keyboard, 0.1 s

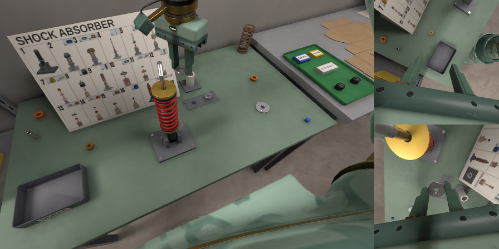R -14 276 362, 0 100 0, -81 0 59, 33. L -440 179 131, 27 94 23, 64 0 -77, 56. Camera 543, 0 84 55, 100 0 0

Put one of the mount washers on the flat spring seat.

R> a5 r23 s13 x33
